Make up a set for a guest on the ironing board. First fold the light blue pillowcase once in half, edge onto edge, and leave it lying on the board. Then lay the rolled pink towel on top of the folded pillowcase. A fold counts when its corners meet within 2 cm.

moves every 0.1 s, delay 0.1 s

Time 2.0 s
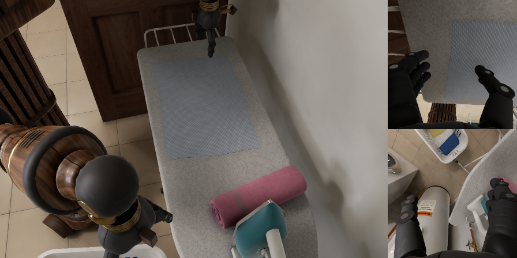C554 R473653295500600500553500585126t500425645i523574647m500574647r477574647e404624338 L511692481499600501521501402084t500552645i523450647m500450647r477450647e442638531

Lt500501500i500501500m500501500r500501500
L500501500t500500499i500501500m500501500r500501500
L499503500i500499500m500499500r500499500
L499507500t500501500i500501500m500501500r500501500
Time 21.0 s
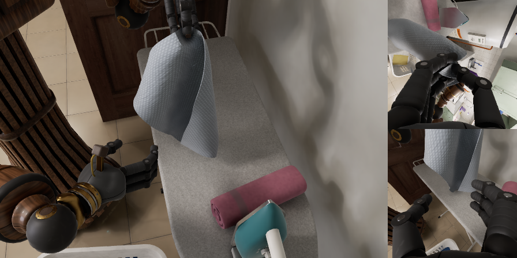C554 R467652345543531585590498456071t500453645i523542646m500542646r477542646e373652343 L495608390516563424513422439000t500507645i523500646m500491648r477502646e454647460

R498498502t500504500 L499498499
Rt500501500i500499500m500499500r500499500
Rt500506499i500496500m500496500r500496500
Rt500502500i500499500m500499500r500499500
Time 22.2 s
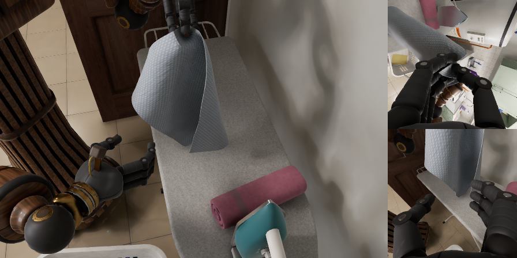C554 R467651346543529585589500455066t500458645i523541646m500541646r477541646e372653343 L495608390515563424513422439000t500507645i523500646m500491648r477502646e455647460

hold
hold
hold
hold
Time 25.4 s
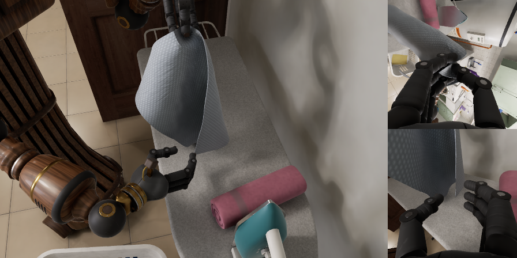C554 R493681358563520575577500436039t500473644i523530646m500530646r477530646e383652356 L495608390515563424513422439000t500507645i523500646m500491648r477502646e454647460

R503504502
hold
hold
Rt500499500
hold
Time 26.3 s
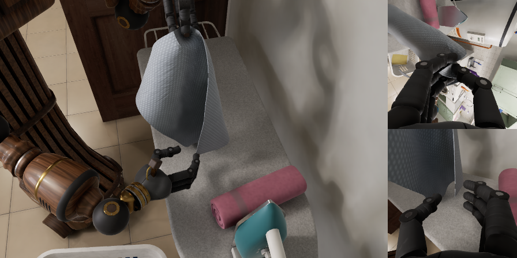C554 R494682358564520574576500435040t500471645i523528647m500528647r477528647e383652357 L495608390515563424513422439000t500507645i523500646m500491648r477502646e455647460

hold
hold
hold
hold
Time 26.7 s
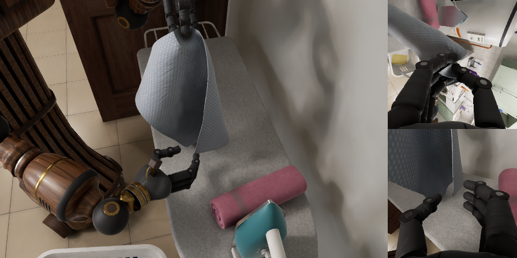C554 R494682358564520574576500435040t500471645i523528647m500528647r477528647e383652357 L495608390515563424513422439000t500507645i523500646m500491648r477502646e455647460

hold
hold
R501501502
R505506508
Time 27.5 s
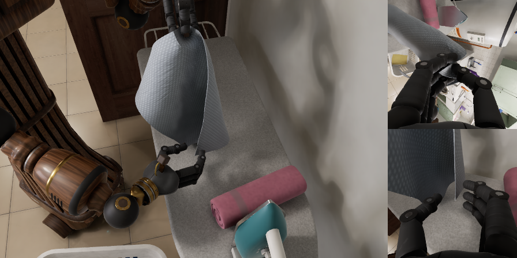C554 R498686364564520574576500435037t500472645i523527646m500527646r477527646e387650358 L495608390515563424513422439000t500507645i523500646m500491648r477502646e455647460

R513502509t500505499i500497500m500497500r500497500
R510501505t500505500i500495500m500495500r500495500
R506501503
R503500501t500501500i500499500m500499500r500499500
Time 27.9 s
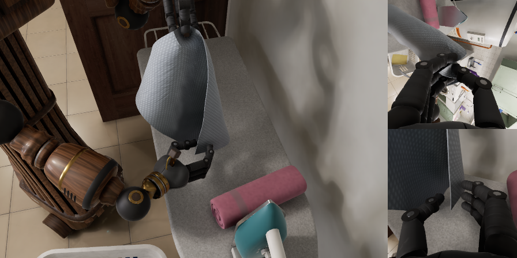C554 R504687368564520574576500435029t500477645i523523647m500523647r477523647e393646359 L495608390515563424513422439000t500507645i523500646m500491648r477502646e455647460

Rt500504499i500498499m500498499r500498499
Rt500501500i500499500m500499500r500499500
Rt500504499i500497500m500497500r500497500
Rt500503501i500496501m500496501r500496501
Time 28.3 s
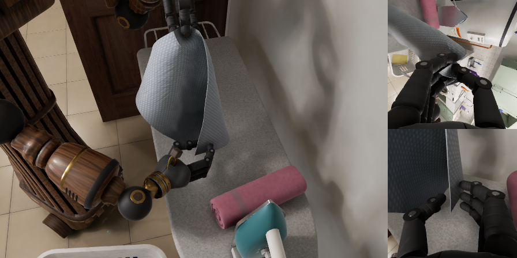C554 R504688368564520574576500435024t500479644i523521646m500521646r477521646e394645359 L495608390515563424513422439000t500507645i523500646m500491648r477502646e455647460

Rt500503500i500496500m500496500r500496500
Rt500503501i500495500m500495500r500495500
Rt500504501i500494500m500494500r500494500
Rt500504500
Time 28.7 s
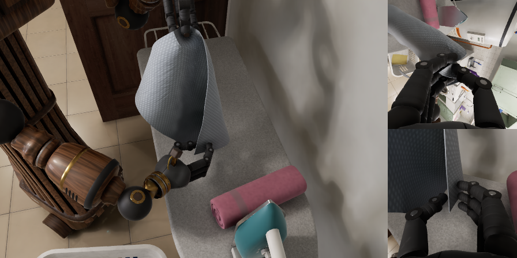C554 R504688368564520574576500435016t500482645i523516647m500516647r477516647e394645359 L495608390515563424513422439000t500507645i523500646m500491648r477502646e455647460

Rt500505500i500495500m500495500r500495500
Rt500506500i500494500m500494500r500494500
hold
Rt500505500i500494500m500494500r500494500
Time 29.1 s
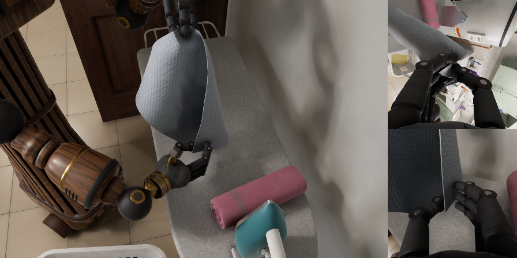C554 R504688368564520574576500435003t500488645i523509647m500509647r477509647e394645359 L495608390515563424513422439000t500507645i523500646m500491648r477502646e455647460

Rt500505500i500494500m500494500r500494500
Rt500505500i500494500m500494500r500494500
Rt500506499i500494499m500493499r500494499
Rt500504498i500498499m500496498r500498499
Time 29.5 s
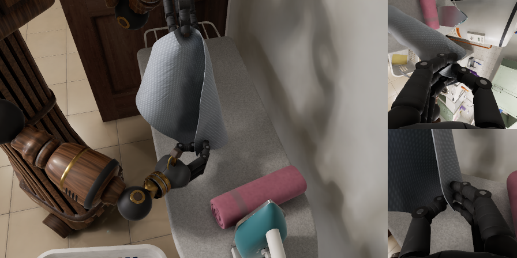C554 R504688368564520574576500435001t500490646i523504647m500508648r477504647e394645359 L495608390515563424513422439000t500507645i523500646m500491648r477502646e455647460

Rt500508497i500497499m500493497r500497499
Rt500512495i500496498m500491496r500496498
Rt500513495i500495498
hold
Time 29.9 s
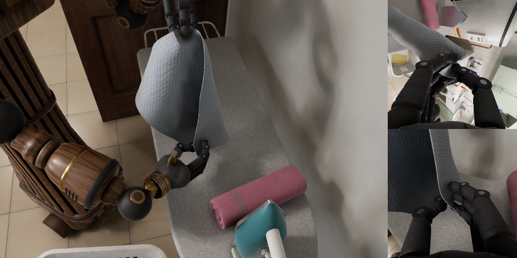C554 R504688368564520574576500435000t500490646i523502646m500508648r477500646e394645359 L495608390515563424513422439000t500507645i523500646m500491648r477502646e455647460

hold
hold
hold
Rm500490496
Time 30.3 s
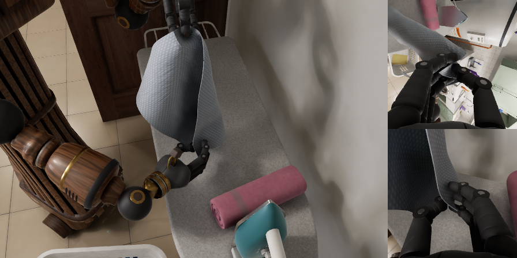C554 R504688368564520574576500435000t500491646i523502646m500508648r477498645e394645359 L495608390515563424513422439000t500507645i523500646m500491648r477502646e455647460

hold
hold
hold
hold
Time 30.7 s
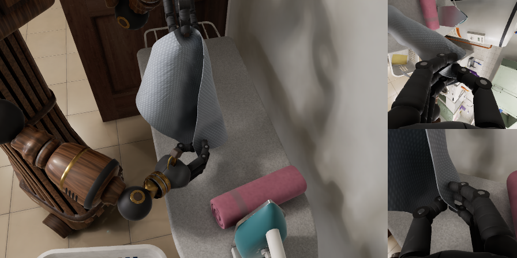C554 R504688368564520574576500435000t500491646i523502646m500508648r477498645e394645359 L495608390515563424513422439000t500507645i523500646m500491648r477502646e455647460

hold
hold
hold
L500500501500500499500
R499497500499500499500 L499500503501501498500
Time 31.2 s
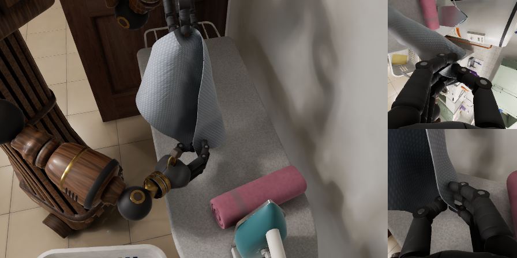C554 R504688368564520574576500435000t500491646i523502646m500508648r477498645e394645359 L495608390515563424513422439000t500507645i523500646m500491648r477502646e455647460

R498493499498499499500 L498501506502503497500
R497487498496497499500 L498503510504507496500
R496482497494496498500 L497505515505510494500
R496478496493496498500 L497506518506513493500
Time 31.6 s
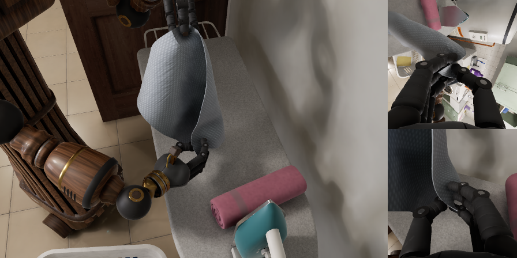C554 R504685368562522575577497436000t500491646i523502646m500508648r477498645e393646359 L494609392514565425506424435000t500507645i523500646m500491648r477502646e456647463

R495477496492495498500 L496507520507514492500
R495476496492495497500 L496507520507514491500
R494475496492495497500 L496507519507514491500
R494475496491495497500 L496507519507514491500
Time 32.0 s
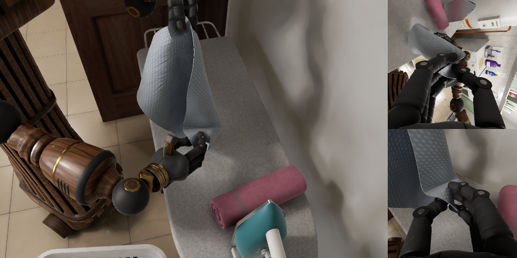C554 R502675366558529576581487443000t500491646i523502646m500508648r477498645e391648360 L493612401508570429483431429000t500507645i523500646m500491648r477502646e460645474

R495475496491495497500 L496507520507514491500
R496475496492495498500 L496507520506515492500
R495475496492495498500 L496507520506515492500
R495476496492495497500 L496508520506514491500
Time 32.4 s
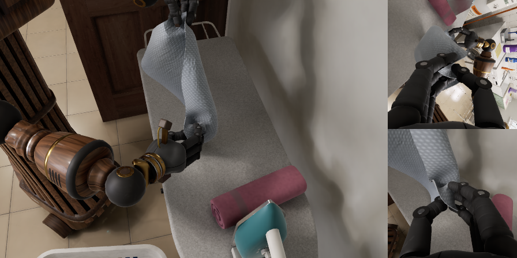C554 R499664364554537576584477451000t500491646i523502646m500508648r477498645e392647360 L491616409503577436459442429000t500507645i523500646m500491648r477502646e462643484

R495477496492495497500 L495508519505514491500
R494478495491495497500 L495508519506514492500
R494481496491495497500 L496510520506514492500
R495485496491494498500 L496512520506515492500
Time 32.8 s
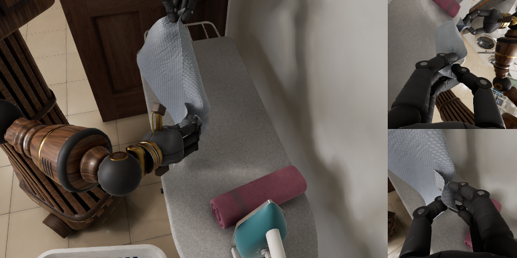C554 R496653362550546574586466463000t500491646i523501646m500508648r477498645e394645359 L489620419500582443435457437000t500507645i523500646m500491648r477502646e463640499

R495488496491494498500 L496513520507515492500
R495489496491495497500 L496513519507514491500
R494491496492495497500 L495514519507514491500
R494491495492495498500 L495514520508514492500
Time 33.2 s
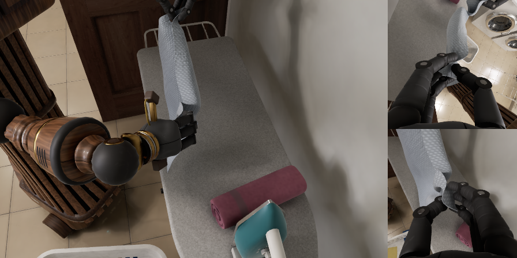C554 R495649360546553571587459474000t500491646i523501646m500508648r477498645e396644358 L488625427500587451419471449000t500507645i523500646m500491648r477502646e461638506

R494492495491495498500 L495514520508514492500
R495492496491495497500 L496514519508514492500
R495492496491495497500 L496514519508514492500
R494492496491495498500 L495514520509515491500
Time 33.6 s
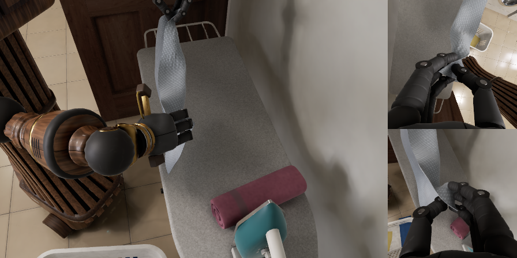C554 R492646358543560567587453486000t500491646i523501646m500508648r477498645e397642358 L486632436501592461407487465000t500507645i523500646m500491648r477502646e458636516

R494492497491495498500 L495513519509514491500
R495492497492495498500 L495512518508513492500
R495493497493495498500 L496511516507511493500
R497495498495497498500 L497508511505508495500
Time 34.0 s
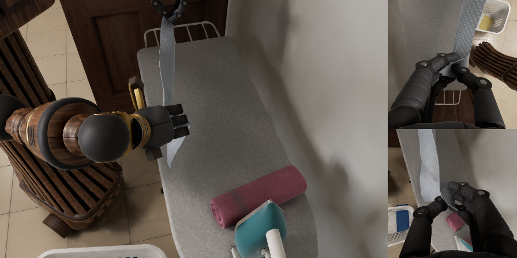C554 R489642356540568561586449501000t500491646i523502646m500509648r477498645e399641358 L484639445508596474401504488000t500507645i523500646m500491648r477502646e454632527

R498497498497498499500 L499505507503505497500
R499498499 L499502504502503499500
R499499499499500500500m500489496
hold
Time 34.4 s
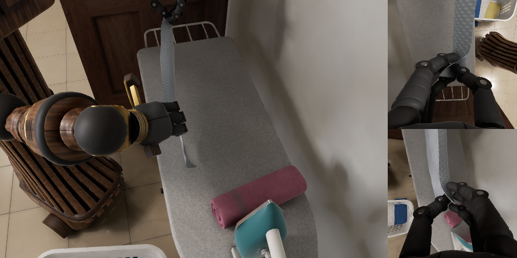C554 R489641355539570559585448505000t500492646i523499645m500509648r477498645e400640358 L483641448510597477401509495000t500507645i523500645m500491648r477502646e453631529

R500500500
hold
L500500500
hold
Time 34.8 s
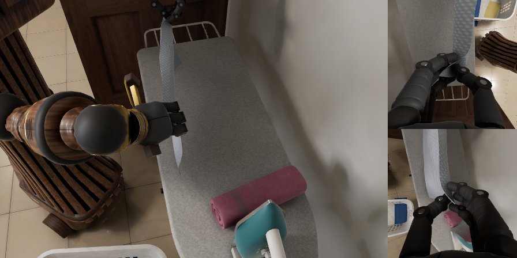C554 R489641355540571559585448505000t500492646i523499645m500509648r477498645e400640359 L483641448510597477400509495000t500507645i523500645m500491648r477502646e453631529

hold
hold
hold
hold
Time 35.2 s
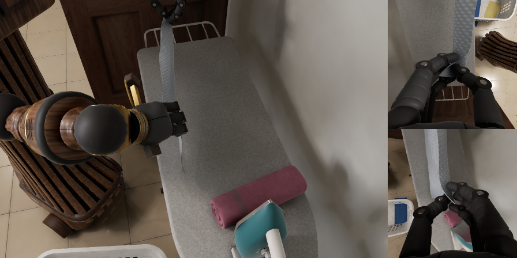C554 R489641355540571559585448505000t500492646i523499645m500509648r477498645e400640358 L483641448509597477400509495000t500507645i523500645m500491648r477502646e453631529

hold
hold
hold
hold
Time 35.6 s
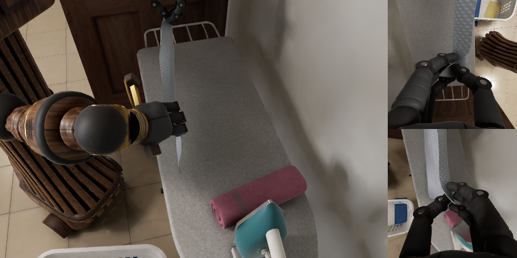C554 R489641355540571559585448505000t500492646i523499645m500509648r477498645e400640358 L483641448509597477400509495000t500507645i523500645m500491648r477502646e453631529

hold
hold
hold
hold
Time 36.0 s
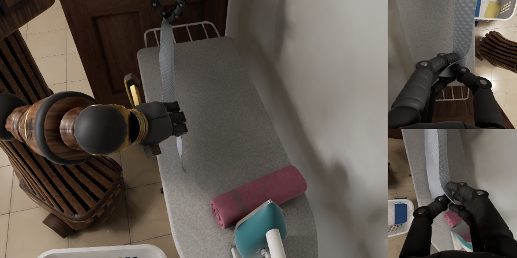C554 R489641355540571559585448505000t500492646i523499645m500509648r477498645e400640358 L483641448509597477400509495000t500507645i523500645m500491648r477502646e453631529

hold
hold
hold
hold
